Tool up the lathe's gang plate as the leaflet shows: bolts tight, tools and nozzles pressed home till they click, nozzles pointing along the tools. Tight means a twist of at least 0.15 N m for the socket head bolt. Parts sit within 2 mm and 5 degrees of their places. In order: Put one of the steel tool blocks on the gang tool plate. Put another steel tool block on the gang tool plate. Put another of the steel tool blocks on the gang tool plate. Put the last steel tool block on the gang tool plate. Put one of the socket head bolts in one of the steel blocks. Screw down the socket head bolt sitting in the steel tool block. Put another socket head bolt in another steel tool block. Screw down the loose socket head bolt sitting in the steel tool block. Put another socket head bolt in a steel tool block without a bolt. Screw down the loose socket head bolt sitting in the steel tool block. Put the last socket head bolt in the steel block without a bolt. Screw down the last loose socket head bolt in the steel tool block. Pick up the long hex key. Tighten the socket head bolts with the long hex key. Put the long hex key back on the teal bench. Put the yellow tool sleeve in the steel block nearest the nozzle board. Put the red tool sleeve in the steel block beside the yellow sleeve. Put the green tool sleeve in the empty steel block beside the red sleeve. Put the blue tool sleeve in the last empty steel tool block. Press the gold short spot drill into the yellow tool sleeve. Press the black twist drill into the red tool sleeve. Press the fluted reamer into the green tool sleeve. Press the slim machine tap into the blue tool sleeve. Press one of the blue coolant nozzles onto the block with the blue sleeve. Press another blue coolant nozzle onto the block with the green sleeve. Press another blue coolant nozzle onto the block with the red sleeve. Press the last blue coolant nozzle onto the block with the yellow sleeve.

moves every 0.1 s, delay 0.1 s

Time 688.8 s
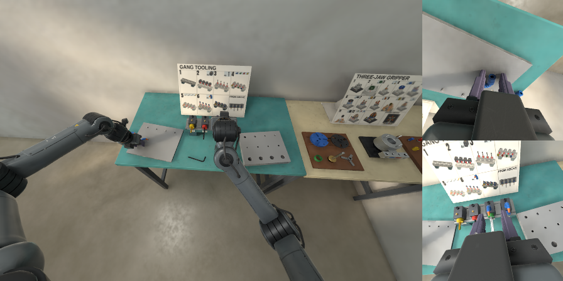C560 R507628355504565576600499495037e547634248 L391681350499597526400500496033e360589271 E515560

hold
hold
hold
hold
hold
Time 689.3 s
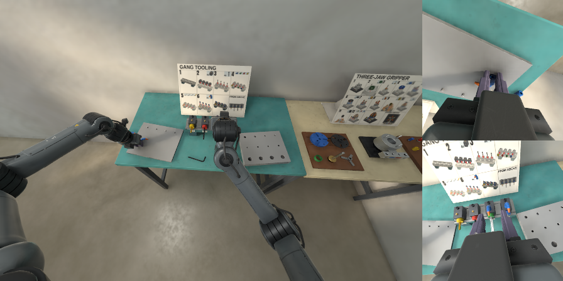C560 R507628355504565576600499495037e547634248 L391681350499597526400500496016e360589271 E515560

hold
R500500500500500500505 L500488500500501500500
L503476499500503499500
L514470497501511495500
R498500499500500501497 L527469494502521492500
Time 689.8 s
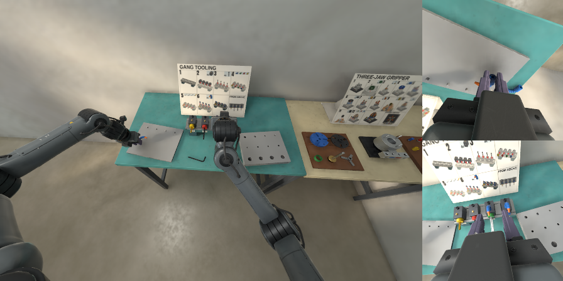C560 R507628355504565576600499495042e547634248 L393675350502597526400501501016e359587270 E515560

R491497492502499504500 L533470492502527490500
R484493485504499506500 L535473492503529488500
R479491480506499508507 L536473491504529488500
R477489479506499509500 L536472491505529488500
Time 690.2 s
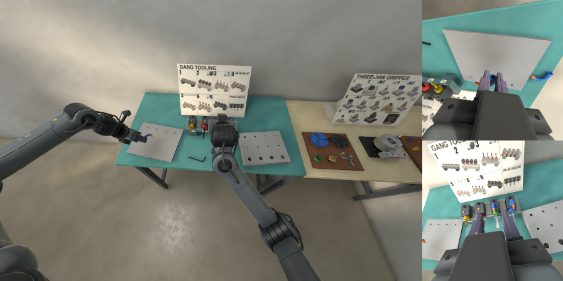C560 R502626350499562579600506496039e547636246 L407662347527593525410515541016e355582266 E515560

R476489478506498509500 L537472491507528487500
R476489478506498510500 L535473491508527487500
R476490477506499510500 L528478492508522489500
R476489478506499509500 L523481494508517491500
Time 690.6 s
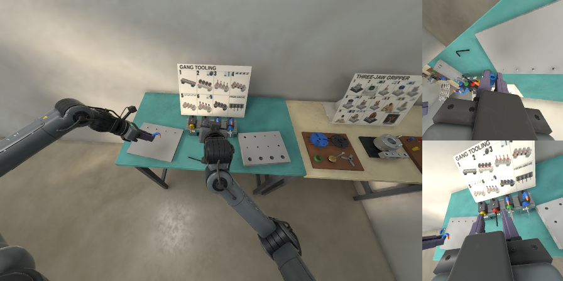C560 R492621340489553584598521500039e547639241 L423649342552584518438523575016e354580264 E515560

R476489479507498509500 L524481494509517490500
R476489478507498510500 L527478493510519489500
R476489477506499510500 L531475491513520487500
R477489478506499509500 L534472491515521485500
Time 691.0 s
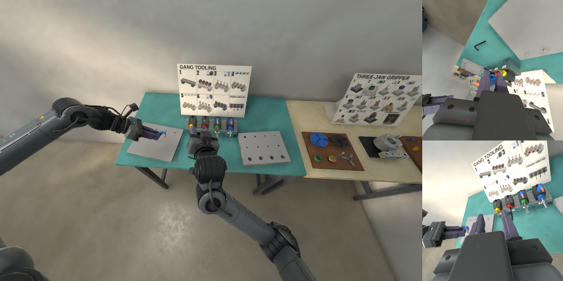C560 R481616330480542589593535505039e547641238 L434640339568572513465517592016e353580263 E515560

R477488478506499509500 L534471491517521484500
R476489478506498509500 L534470491518520484500
R477491484506498509500e492503496 L534470491518519484500
R479493492505499508500 L532472491518517484500
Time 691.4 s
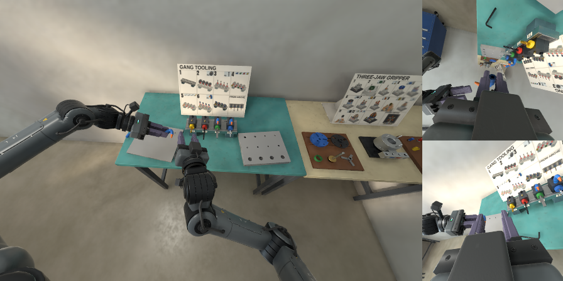C560 R470611320473530591587547511039e546642238 L449627335586551504498496600016e353580263 E515560

R486498503 L525478493515513487500e503501504
R493502509 L516484495510509491500
R497502508 L509491497506505494500
R499501504 L505496498502503497500
